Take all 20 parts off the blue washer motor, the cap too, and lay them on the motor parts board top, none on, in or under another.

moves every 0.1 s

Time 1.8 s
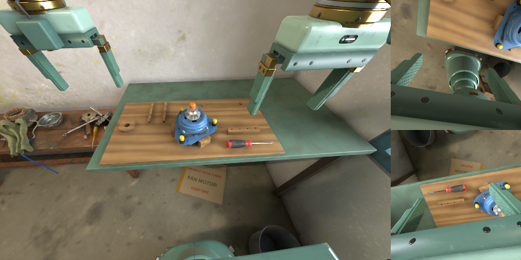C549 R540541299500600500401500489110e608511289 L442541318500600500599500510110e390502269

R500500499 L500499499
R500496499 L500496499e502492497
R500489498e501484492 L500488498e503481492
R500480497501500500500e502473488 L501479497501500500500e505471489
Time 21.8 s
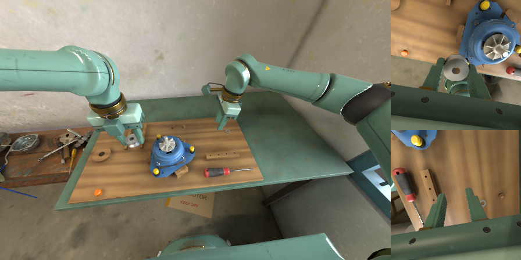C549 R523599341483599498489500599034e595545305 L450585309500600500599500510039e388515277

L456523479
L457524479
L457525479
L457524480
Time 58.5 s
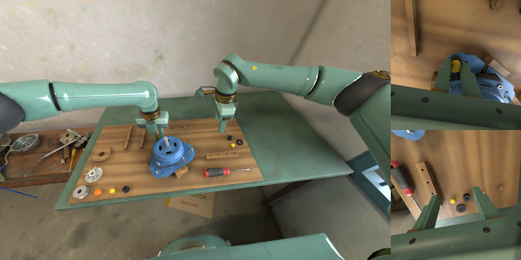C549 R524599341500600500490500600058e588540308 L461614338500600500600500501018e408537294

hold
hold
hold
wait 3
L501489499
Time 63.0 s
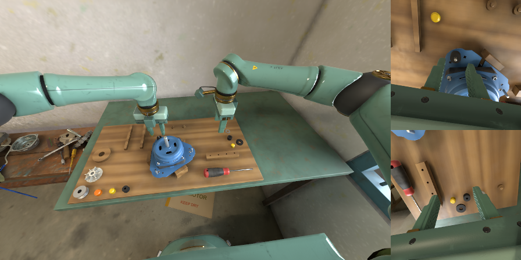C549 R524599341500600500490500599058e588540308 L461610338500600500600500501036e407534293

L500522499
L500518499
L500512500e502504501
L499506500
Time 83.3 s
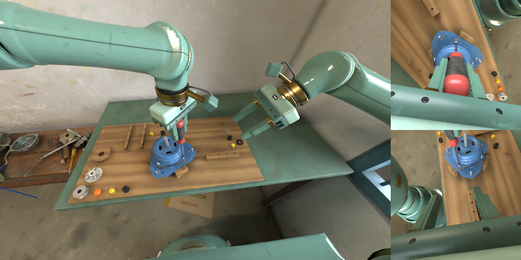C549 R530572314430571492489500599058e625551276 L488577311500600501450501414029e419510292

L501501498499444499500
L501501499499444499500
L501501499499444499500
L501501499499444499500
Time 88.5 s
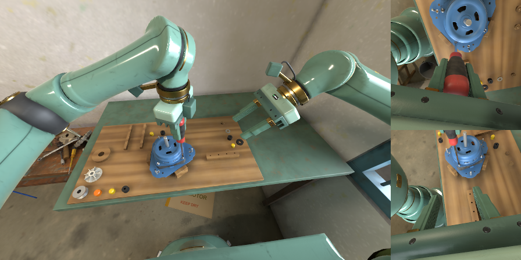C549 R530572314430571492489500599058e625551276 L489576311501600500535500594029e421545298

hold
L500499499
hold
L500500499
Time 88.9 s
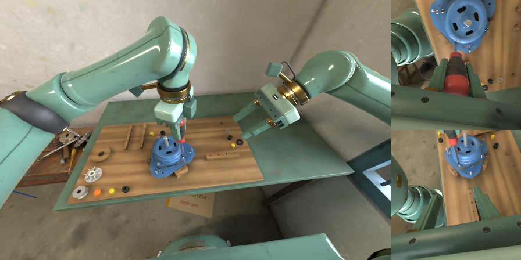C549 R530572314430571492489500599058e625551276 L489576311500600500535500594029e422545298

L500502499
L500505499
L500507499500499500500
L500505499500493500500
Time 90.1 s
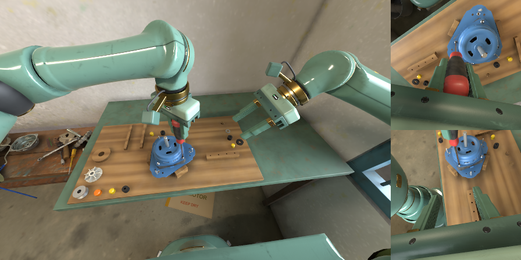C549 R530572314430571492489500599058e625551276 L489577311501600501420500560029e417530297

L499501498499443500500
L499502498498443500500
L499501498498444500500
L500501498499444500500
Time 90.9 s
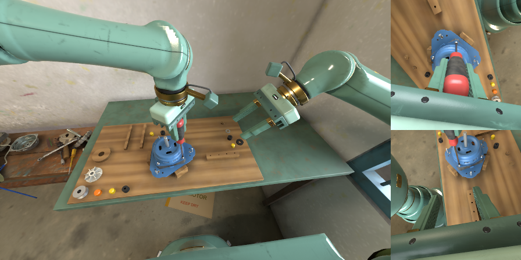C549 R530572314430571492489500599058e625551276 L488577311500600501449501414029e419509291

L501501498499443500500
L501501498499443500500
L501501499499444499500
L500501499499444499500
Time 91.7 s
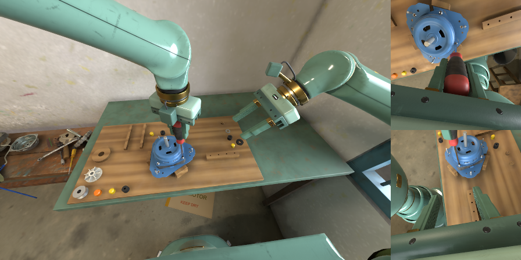C549 R530572314430571492489500599058e625551276 L489577311499600501595501469029e430490282

L501500499499444499500
L501500499499444499500
L501501499499444499500
L501501499500444499500
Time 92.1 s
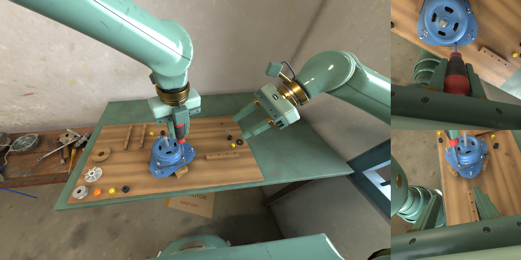C549 R530572314430571492489500599058e625551276 L489577311500600500592500540029e438483276

L501501499500444500500
L501501499500444500500
L500501499500447500500
L500501499500468499500
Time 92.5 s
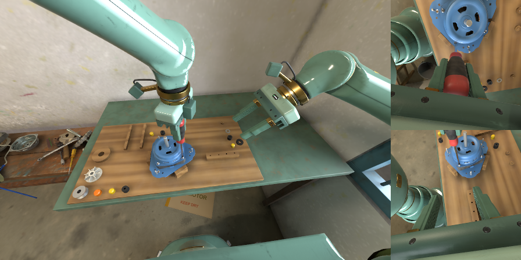C549 R530572314430571492489500599058e625551276 L489577311500600500527500596029e443479273

L500501499499488499500
hold
hold
L500497499500508500500e491504505
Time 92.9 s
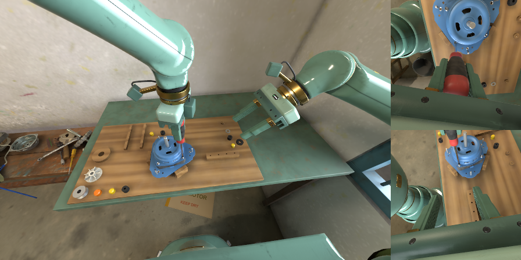C549 R530572314430571492489500599058e625551276 L489577311500600500523500597029e443480273

L500495498500518500500e480509511
L500496498499536500500e463525524
L500498498499551500500e457540532
L499499500500558500500
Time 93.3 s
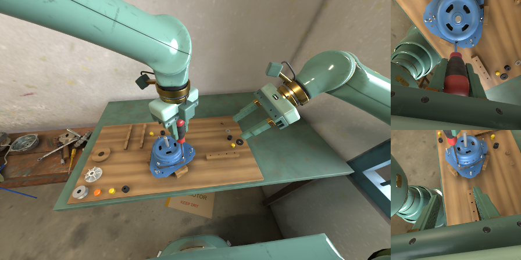C549 R530572314430571492489500599058e626550276 L489575311500600499573500568029e430489282

L499500500500560500500
L500500498500560500500
L500500499500560500500
L499500499500560500500
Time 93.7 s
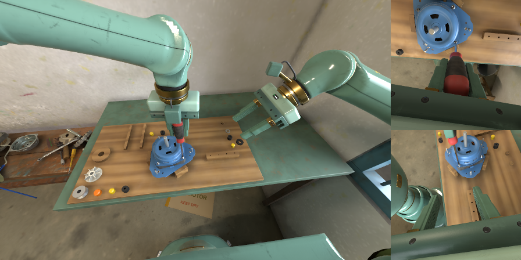C549 R530572314430571492489500599058e625550276 L489575310500600500599500485029e422501288

L499500499500560501500
L499500499500560501500
L499500499500561501500
L499500500500561500500
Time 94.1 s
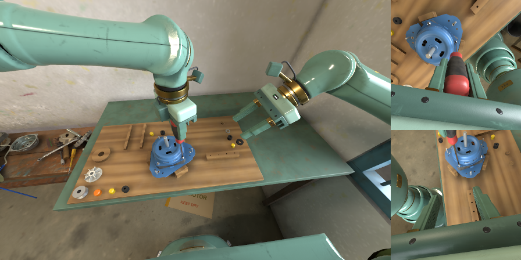C549 R530572314430571492489500599058e625550276 L488575310500600500550500413029e418512293

L499500500500560500500
L499500500500560500500
L500500500500560501500
L500500500500560501500
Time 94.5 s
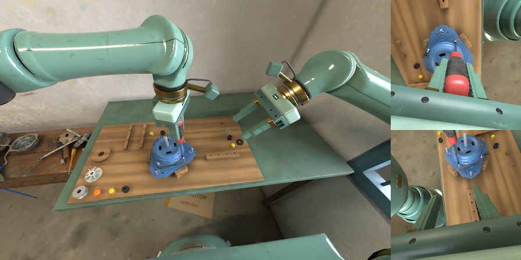C549 R530572314430571492489500599058e625550276 L488575311500600500463500407029e417523295

L500500500500561500500
L500500500500561500500
L500500500500560501500
L501499500500560501500
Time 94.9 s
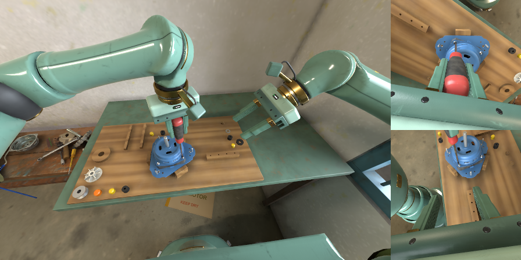C549 R530572314430571492489500599058e626550276 L488575311500600500408500460029e418533297

L501499501500560500500e507527503
L501500500500560500500e506522502
L501501500500560500500e504510501
L501499499500560500500e502502500
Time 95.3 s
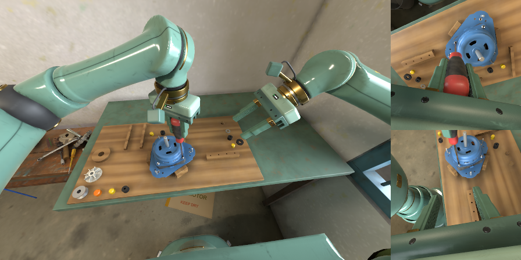C549 R530572314430571492489500599058e625550276 L488575311500600500412500547029e420541298

L501499499500560500500e501501500
L501500499500560500500e501500500
L501500499500560500500e501498500
L501499499500560501500
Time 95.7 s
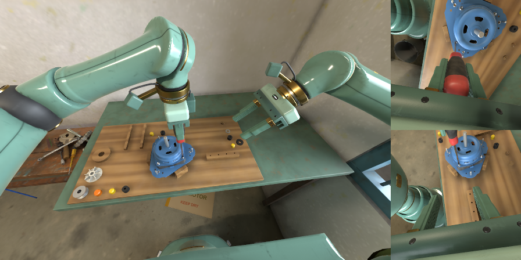C549 R530572314430571492489500599058e625551276 L489576311500600500492500600029e420542298

L501499499500556501500
L500500499499536500500
hold
L500499499500502500500
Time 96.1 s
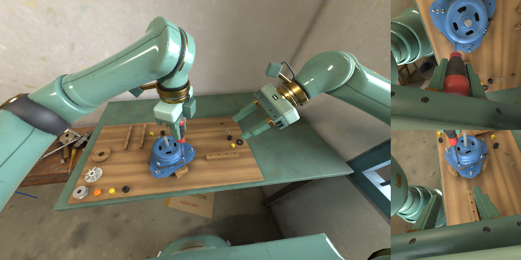C549 R530572314430571492489500599058e625551276 L489576311500600499535500594029e422546298

L500499499
hold
L500501500
L500502500
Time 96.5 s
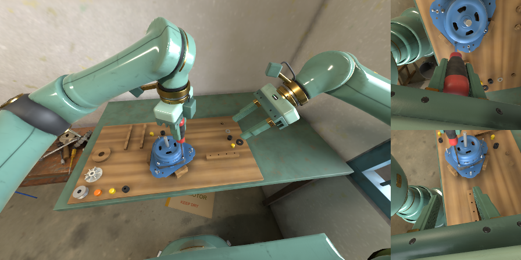C549 R530572314430571492489500599058e625551276 L489576311500600500535500594029e422546298

L500505500
L500507499500499500500
L500506499500493500500
L500504500500484500500
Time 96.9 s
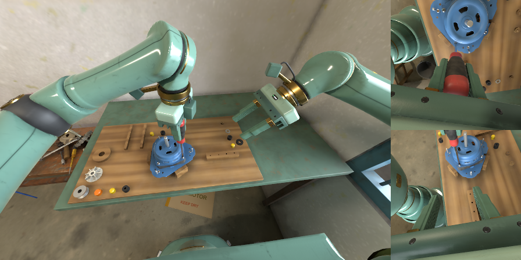C549 R530572314430571492489500599058e625551276 L489577312500600500528500596029e422546299

L499502500500468500500
L499501500500452500500
L499501500500444500500
L499501499500443500500
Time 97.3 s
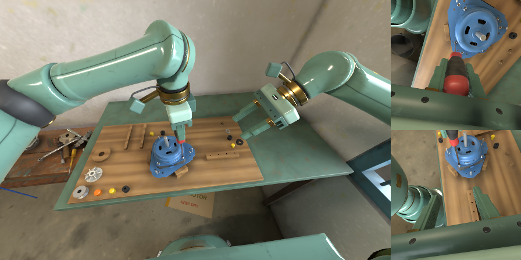C549 R530572314430571492489500599058e625551276 L489577312501600500460500592029e419539298

L498501499500443500500
L499501498499443500500
L499501498499443500500
L499502498499444500500
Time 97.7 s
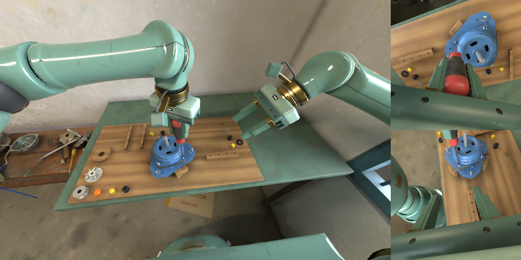C549 R530572314430571492489500599058e625551276 L489577311501600501409500541029e417528296

L499501498499443500500
L500501498498443500500
L500501498498443500500
L500501498499444500500
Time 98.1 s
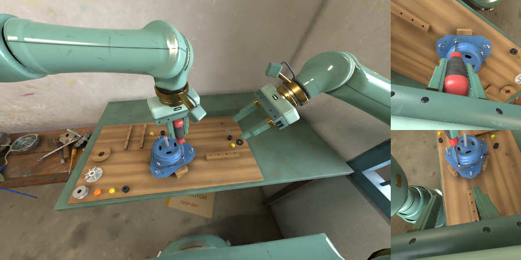C549 R530572314430571492489500599058e625551276 L488577311500600501413501450029e417517294

L500501497499444500500
L501501498499444499500
L501501498499444499500
L501501498499444499500
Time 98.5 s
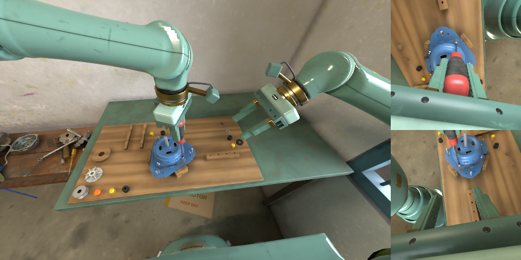C549 R530572314430571492489500599058e625551276 L488577311500600501469501405029e420507291

L501501498499444499500
L501501499499444499500
L501501499499444500500
L501501499499444500500
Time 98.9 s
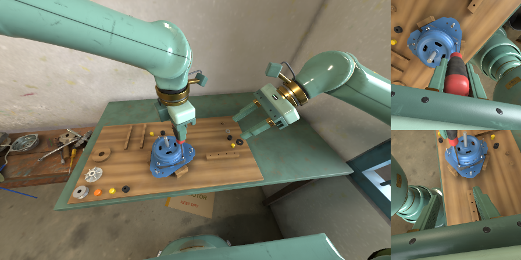C549 R530572314430571492489500599058e625551276 L489577311500600501558501419029e424497287

L501501499499443499500
L501501498499443499500
L501500498499444499500
L501501499499444499500
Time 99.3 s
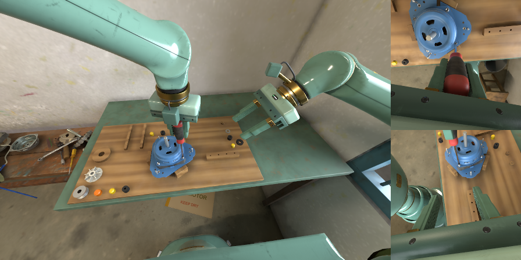C549 R530572314430571492489500599058e625551276 L489577311500600501598501479029e431488281

L501501499499444499500
L501501499499444499500
L501500499499444499500
L501501499500443500500
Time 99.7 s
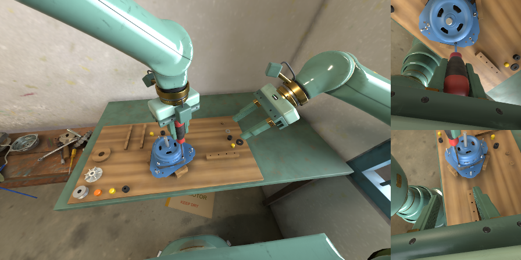C549 R530572314430571492489500599058e625551276 L489577311500600500575500566029e439482275

L501501499500444500500
L500501499500448500500
L500501499500467500500
L500501499
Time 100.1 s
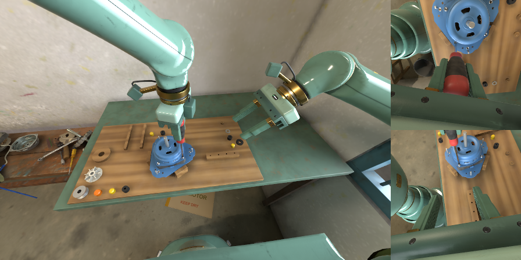C549 R530572314430571492489500599058e625551276 L489577311500600500523500597029e443480273

L500501499500499500500
hold
L500499500
L500497499499507500500e491504505
L500495498499517500500e480509511
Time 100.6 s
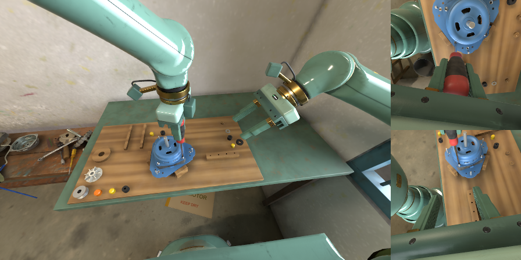C549 R530572314430571492489500599058e625551276 L489577311500600500524500597029e442480274

L500496497499536500500e463525524
L500499499500552500500e458538531
L499500501501559500500
L499500500500559500500
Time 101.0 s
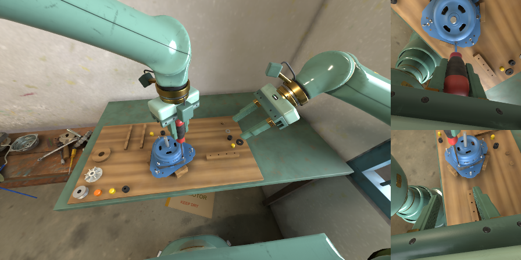C549 R530572314430571492489500599058e626551276 L489576311500600500581500558029e427492284

L500499498500559500500
L500499498500560500500
L499500499500561500500
L499501499500560501500
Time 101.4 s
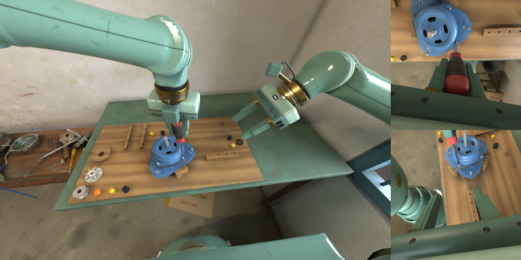C549 R530572314430571492489500599058e625551276 L489576311500600500596500473029e421504289

L499500499500560501500
L499500499500559501500
L499500500500560500500
L499500500500560500500e495529508
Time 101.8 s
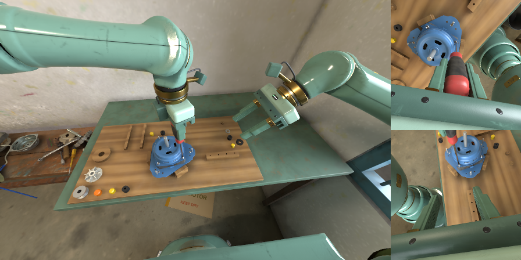C549 R530572314430571492489500599058e625551276 L488576311500600500540500408029e417515293

L499500500500560501500
L500500500500560501500
L500500500500560500500
L500500500500560500500
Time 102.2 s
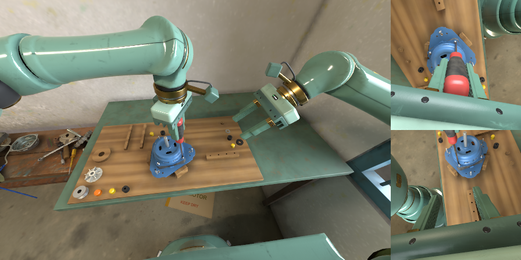C549 R530572314430571492489500599058e625551276 L488576311500600500453500412029e416526296

L500500500500560501500
L501500500500560501500
L501500500500560500500
L500500501500560500500
